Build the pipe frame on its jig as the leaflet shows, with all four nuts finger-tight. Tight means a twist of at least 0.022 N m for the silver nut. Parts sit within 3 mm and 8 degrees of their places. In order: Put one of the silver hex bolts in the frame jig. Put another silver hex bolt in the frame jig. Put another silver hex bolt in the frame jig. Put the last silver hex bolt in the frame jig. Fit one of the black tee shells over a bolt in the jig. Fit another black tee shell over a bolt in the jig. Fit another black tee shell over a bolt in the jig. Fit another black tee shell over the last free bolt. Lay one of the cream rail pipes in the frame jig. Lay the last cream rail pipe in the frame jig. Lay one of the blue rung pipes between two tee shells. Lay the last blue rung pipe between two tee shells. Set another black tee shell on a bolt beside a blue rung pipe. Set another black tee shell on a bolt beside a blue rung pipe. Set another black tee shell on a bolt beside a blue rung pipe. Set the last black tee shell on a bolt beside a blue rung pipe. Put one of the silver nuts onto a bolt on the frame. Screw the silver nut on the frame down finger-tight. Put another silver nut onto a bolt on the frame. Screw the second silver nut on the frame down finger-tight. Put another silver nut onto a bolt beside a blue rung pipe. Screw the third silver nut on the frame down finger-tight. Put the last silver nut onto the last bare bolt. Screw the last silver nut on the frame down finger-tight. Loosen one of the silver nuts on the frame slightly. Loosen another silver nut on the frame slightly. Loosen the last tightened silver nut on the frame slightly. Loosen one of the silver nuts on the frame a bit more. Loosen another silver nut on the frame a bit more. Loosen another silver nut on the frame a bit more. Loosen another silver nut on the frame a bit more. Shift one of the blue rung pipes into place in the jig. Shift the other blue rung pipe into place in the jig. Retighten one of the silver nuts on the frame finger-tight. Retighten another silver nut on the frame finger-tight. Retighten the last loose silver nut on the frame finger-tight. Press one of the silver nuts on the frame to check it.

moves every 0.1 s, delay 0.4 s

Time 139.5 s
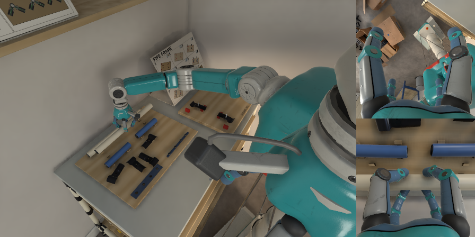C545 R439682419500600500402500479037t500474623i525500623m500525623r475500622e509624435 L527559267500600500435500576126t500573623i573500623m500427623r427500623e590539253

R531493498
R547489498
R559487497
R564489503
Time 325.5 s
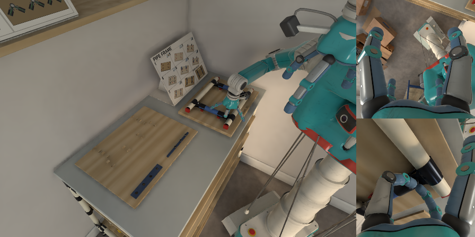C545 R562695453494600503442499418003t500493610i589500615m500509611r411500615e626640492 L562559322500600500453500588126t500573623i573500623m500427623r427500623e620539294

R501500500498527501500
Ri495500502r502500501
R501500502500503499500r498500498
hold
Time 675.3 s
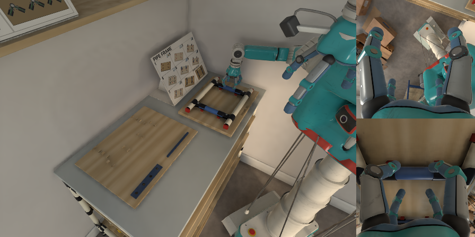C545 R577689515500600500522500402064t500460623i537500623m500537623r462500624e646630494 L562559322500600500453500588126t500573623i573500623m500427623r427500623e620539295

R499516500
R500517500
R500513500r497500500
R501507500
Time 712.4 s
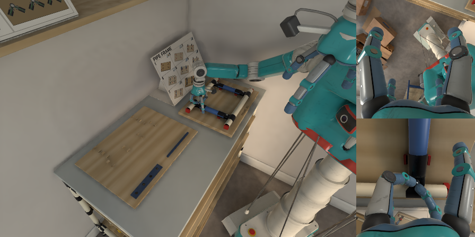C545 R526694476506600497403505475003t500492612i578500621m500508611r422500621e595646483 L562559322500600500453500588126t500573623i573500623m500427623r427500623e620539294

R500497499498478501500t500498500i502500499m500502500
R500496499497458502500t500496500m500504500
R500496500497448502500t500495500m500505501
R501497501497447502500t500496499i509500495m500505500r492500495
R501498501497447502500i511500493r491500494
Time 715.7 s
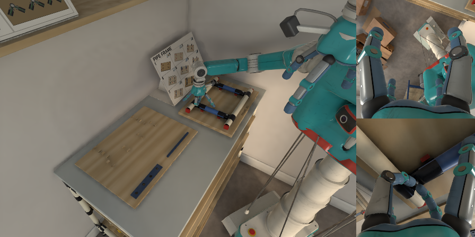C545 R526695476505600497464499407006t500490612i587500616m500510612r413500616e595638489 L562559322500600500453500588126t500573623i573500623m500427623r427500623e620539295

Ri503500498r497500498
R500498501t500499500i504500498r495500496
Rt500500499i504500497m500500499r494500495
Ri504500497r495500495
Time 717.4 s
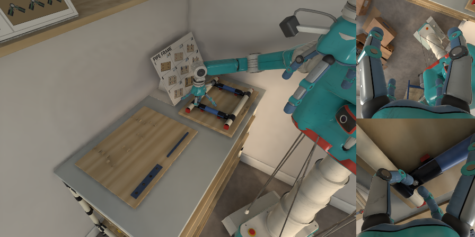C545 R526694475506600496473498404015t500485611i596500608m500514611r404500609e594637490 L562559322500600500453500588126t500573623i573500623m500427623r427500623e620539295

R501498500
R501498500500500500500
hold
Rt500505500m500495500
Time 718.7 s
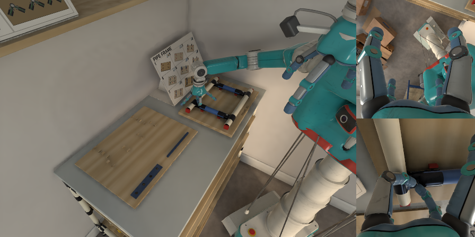C545 R526694476506600496516495401003t500492612i596500608m500508611r405500609e594635491 L562559322500600500453500588126t500573623i573500623m500427623r427500623e620539294

R500500500502527499500i495500504r506500504
R501500499501513500500i495500504r505500504
Ri495500504r504500503
Ri494500504r505500503
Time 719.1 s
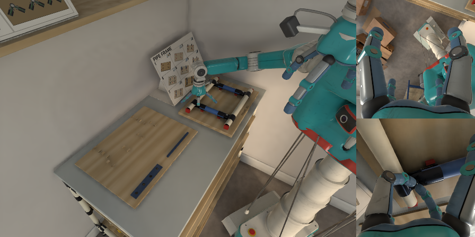C545 R526695476506600496479497402003t500491612i593500610m500508611r408500612e594637489 L562559322500600500453500588126t500573623i573500623m500427623r427500623e620539294

Ri494500504r502500502
R501499499t500507495i499500501m500491493r499500500
Rt500501500i503500498m500499500r497500498
R501498500t500498500m500501500
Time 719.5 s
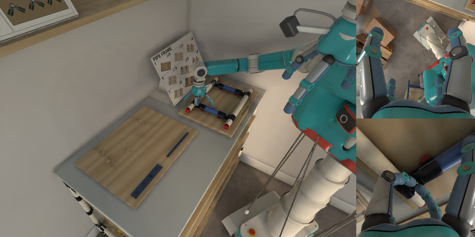C545 R526695476505600497462499407003t500491612i588500615m500508611r413500616e595638489 L562559322500600500453500588126t500573623i573500623m500427623r427500623e620539294

Rt500497500m500503500
R500498500t500495500m500505500
Rt500495499i503500498m500505500r496500497
Rt500497499i506500496r493500495
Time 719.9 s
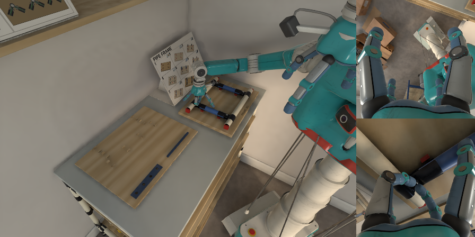C545 R526694476506600497462499407003t500491612i586500616m500508611r414500617e595638489 L562559322500600500453500588126t500573623i573500623m500427623r427500623e620539294

Ri506500495r494500495
Ri505500496m500502501r490500492
R501492500500500501500
R501482500502500503500i503500497r494500495
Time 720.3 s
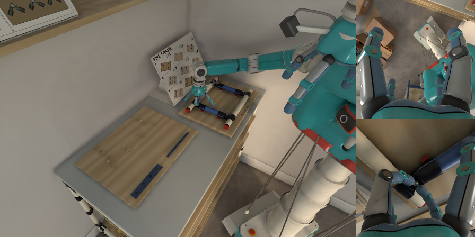C545 R526694476506600496462499407013t500486611i589500614m500512611r415500618e595638489 L562559322500600500453500588126t500573623i573500623m500427623r427500623e620539294

R506475508502497503500
R515473521502492503500i503500497
R523478534501487502500r499500499
R530486544499482500500e531482516
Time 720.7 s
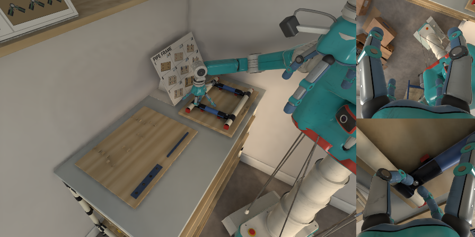C545 R526692476505600497462499407015t500485611i594500611m500514611r406500610e596637490 L562559322500600500453500588126t500573623i573500623m500427623r427500623e620539294

R533491549498480498500e532484513
R534495550498480498500
R534499551499479499500
R534503551499479499500
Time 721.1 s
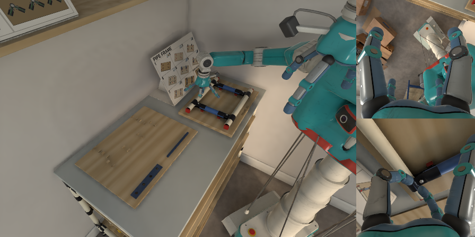C545 R533683487501600499477500403016t500485611i593500611m500514611r404500609e607629498 L562559322500600500453500588126t500573623i573500623m500427623r427500623e620539294

R533507548498481499500
R529511544498482499500
R521515533499486499500
R511518517500493499500
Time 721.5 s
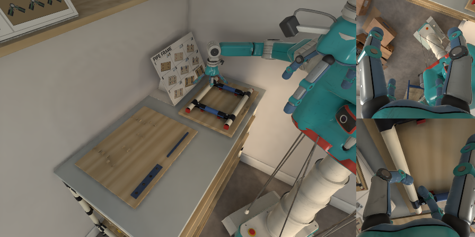C545 R548682510504600498508497400016t500485611i593500611m500514611r404500608e619623502 L562559322500600500453500588126t500573623i573500623m500427623r427500623e620539295

R503515505500497500500
R500506501
R500500500
hold
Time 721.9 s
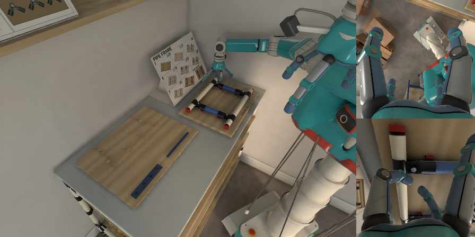C545 R558688526506600496530494405016t500485611i593500611m500514611r404500608e621622502 L562559322500600500453500588126t500573623i573500623m500427623r427500623e620539295

hold
R498504499
R497509498
R498507498
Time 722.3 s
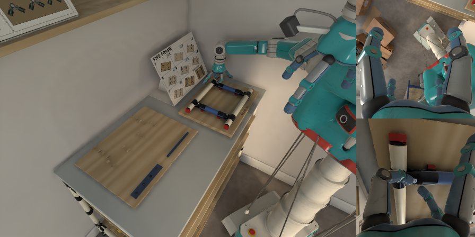C545 R559691527506600496532494405016t500485611i593500611m500514611r404500608e621623502 L562559322500600500453500588126t500573623i573500623m500427623r427500623e620539294

hold
hold
R501500501t500504500i503500497m500496500
Rt500505500m500495500
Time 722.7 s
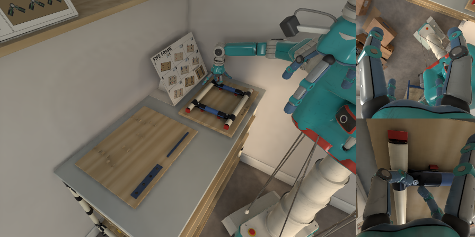C545 R558694526506600496532494405016t500485611i593500611m500514611r404500608e620625501 L562559322500600500453500588126t500573623i573500623m500427623r427500623e620539294

R501500501501502500500t500505500
R500500501501507500500t500505500m500496500
R501500501502527499500t500505500m500496501
R501500500503547498500t500505500m500496501
R500500500503555498500t500501498i503500497m500499499
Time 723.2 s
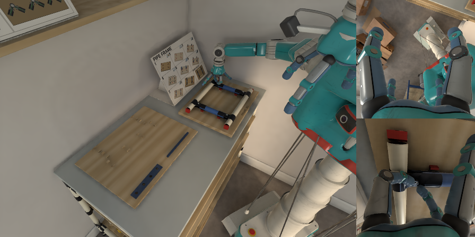C545 R558694526506600496531495405007t500490611i593500611m500510610r404500608e620625501 L562559322500600500453500588126t500573623i573500623m500427623r427500623e620539294

R501501500503557498500t500505496i501500499m500494495r503500503
R501501500503558498500t500508493i499500501m500490491r505500504
R500500500503558498500t500509493i496500503m500488491r505500504
R500500500503558498500i495500503r505500504e497515492
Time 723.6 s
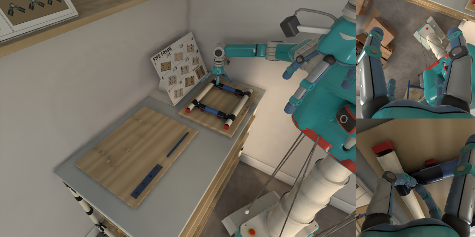C545 R558694527506600497472498404002t500492612i593500611m500508611r404500608e620627500 L562559322500600500453500588126t500573623i573500623m500427623r427500623e620539294

R500500500503554498500i495500503r505500504
R500500500502533499500i494500504r505500504
R500500500500512499500i494500503m500488492r506500504
R500500499i494500503r506500504
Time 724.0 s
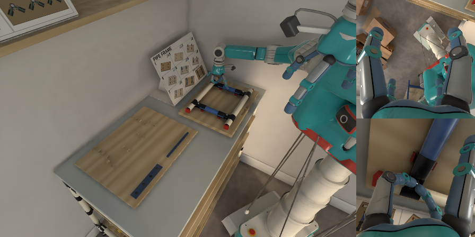C545 R558695527506600496408504460003t500492611i589500615m500508610r409500613e620633497 L562559322500600500453500588126t500573623i573500623m500427623r427500623e620539294

R500500499500500500500i494500503
Ri495500503r505500503
Rt500507495i497500502m500491494r502500501
R500499499t500502498i501500500m500497498r499500500
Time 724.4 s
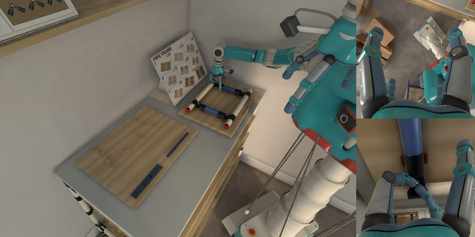C545 R558695527506600496401506489003t500492612i581500619m500508610r415500617e619635496 L562559322500600500453500588126t500573623i573500623m500427623r427500623e620539294

R500498499499497500500t500499500i503500498m500501500r497500498
R500496499498476501500t500498500m500502500
R500495500497453502500t500496500m500504500
R500496500497443502500t500495500m500505500
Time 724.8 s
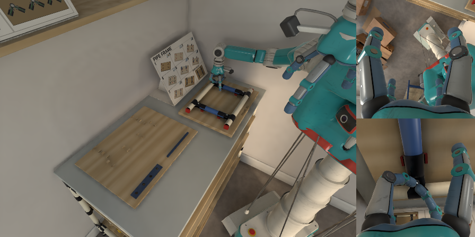C545 R558695527506600497401505488003t500492612i578500621m500508610r418500619e619635496 L562559322500600500453500588126t500573623i573500623m500427623r427500623e620539294

R501498500497442502500t500495500i508500495m500504501r494500496
R501498500497442502500i512500493m500503501r491500494
R500498500496442503500i512500492r491500493
R500500500496442503500i508500494r493500494
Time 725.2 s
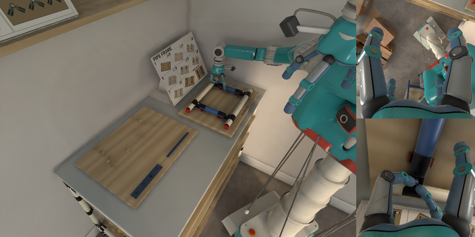C545 R558694527506600496424502435009t500488612i580500619m500511610r416500618e620631498 L562559322500600500453500588126t500573623i573500623m500427623r427500623e620539294

R501501500497445502500i504500496
R500500501498466501500r497500497
R500499500i503500497
hold
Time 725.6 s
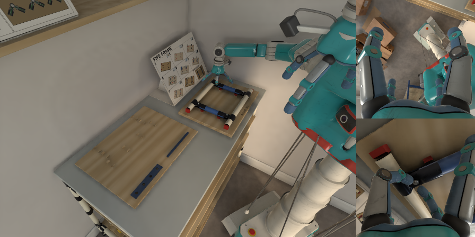C545 R558694527506600496502496400015t500485612i592500612m500514611r407500611e620626500 L562559322500600500453500588126t500573623i573500623m500427623r427500623e620539294

hold
R501499500500500500500t500505500i505500496m500496501r499500500
R501500500
R501500501500502500500t500505499m500495500
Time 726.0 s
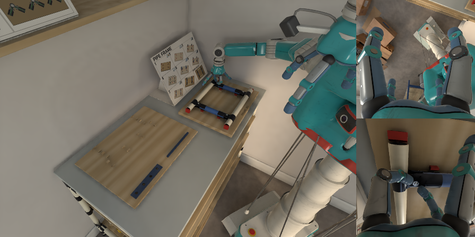C545 R558694527506600496532494405015t500485612i591500613m500514611r404500609e620624501 L562559322500600500453500588126t500573623i573500623m500427623r427500623e620539294

R500500501500504500500t500505499m500495500
R500500501501504500500t500505500m500496501
R501500500501507500500t500503500m500498501
R501500500501519499500t500504496i499500500m500495496r501500501
R500501500501531499500t500509490i497500502m500486488r503500503
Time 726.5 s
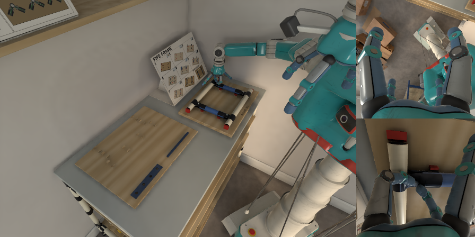C545 R558694527506600496530494405005t500490611i595500609m500509610r403500608e620624501 L562559322500600500453500588126t500573623i573500623m500427623r427500623e620539294

R500501500502536499500t500515485i495500504m500480480r505500505
R501500499502538499500t500515486i495500504m500480481r506500505
R500498499502538498500t500512491i496500503m500483485r506500505
R500498500502537498500i497500502m500482484r505500504e499510495
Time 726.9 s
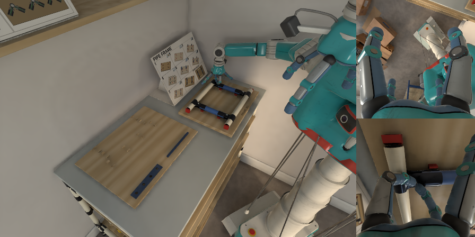C545 R558694527506600496509496400003t500491612i595500610m500508611r404500609e620626500 L562559322500600500453500588126t500573623i573500623m500427623r427500623e620539294

R500499501502537499500t500501503i509500492m500499503r494500495
R500499500502537499500t500502499i509500492m500494497r494500495
R501499500502538498500t500509493i507500495m500486488r497500497
R501500500502535498500t500515486i501500499m500478478r503500502
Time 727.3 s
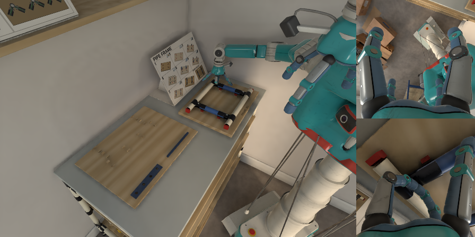C545 R558695527506600496453499411000t500496608i586500617m500504608r410500614e620629499 L562559322500600500453500588126t500573623i573500623m500427623r427500623e620539294

R501500500501521499500t500514487i497500502m500479479r505500504
R500500500501507500500i495500503r505500504
Ri494500504r506500504
Ri494500504r506500504
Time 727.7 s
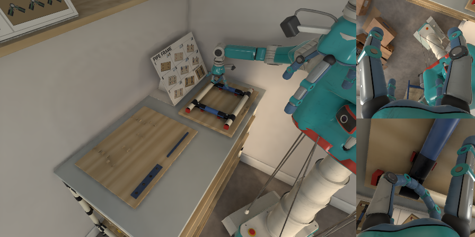C545 R558694527506600496413503451000t500496609i591500613m500504609r407500611e619633497 L562559322500600500453500588126t500573623i573500623m500427623r427500623e620539294

Ri495500503
R501498500t500508492i501500500m500485486r499500500
R501497501499497500500t500498498i509500494m500499496r492500495
R500496501498479501500t500491501i513500490m500509501r489500491
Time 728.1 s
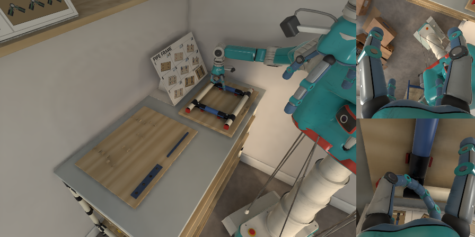C545 R558695527506600497408504462000t500496609i586500617m500504609r413500616e619633497 L562559322500600500453500588126t500573623i573500623m500427623r427500623e620539294

R500495500498460502500t500491502m500511502
R500496500498452502500r493500494
R501498500497451502500i502500498
R500499500497451502500i502500498m500502501r497500497
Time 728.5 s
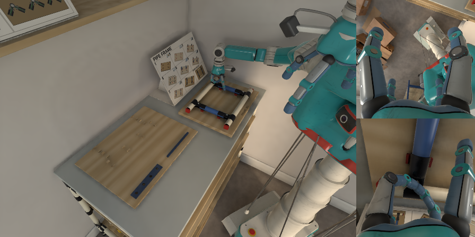C545 R558694527506600496410504457000t500494609i588500615m500504608r411500615e620632497 L562559322500600500453500588126t500573623i573500623m500427623r427500623e620539294

R500499500497451502500r498500498
R500499500497451502500i502500498
R501500501498454502500i502500498
R501500500499472501500
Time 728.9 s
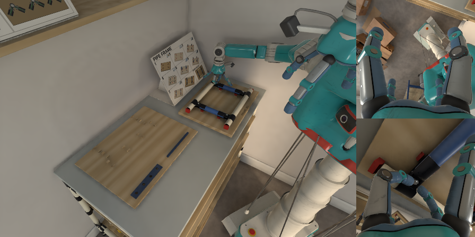C545 R558694527506600496461499408014t500486611i592500612m500514611r405500609e620627500 L562559322500600500453500588126t500573623i573500623m500427623r427500623e620539294

hold
R500499500500499500500i504500497
hold
R500499501500503500500
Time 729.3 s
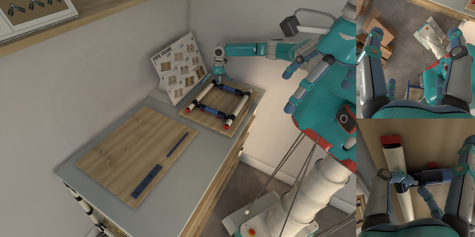C545 R558694527506600496528495404015t500486611i590500614m500514611r404500608e620624501 L562559322500600500453500588126t500573623i573500623m500427623r427500623e620539294

R500499501501519500500i503500497
R500499500502535499500i503500497
R500498499502542498500i503500497
R500498499502544498500
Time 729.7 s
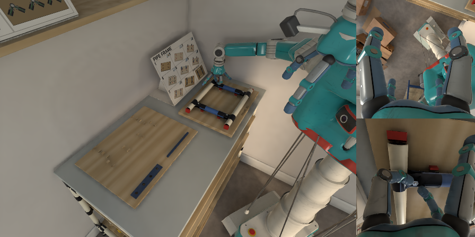C545 R558694527506600497531495405015t500486611i592500612m500514611r404500608e620624501 L562559322500600500453500588126t500573623i573500623m500427623r427500623e620539294

R501499500503544498500
R501499500502541499500
R500498500501525499500
hold
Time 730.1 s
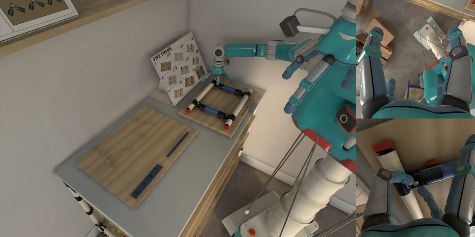C545 R558694527506600496480497402015t500486611i593500612m500514611r404500608e620627500 L562559322500600500453500588126t500573623i573500623m500427623r427500623e620539294

R500498501501501500500
R501499500
R501499500
hold
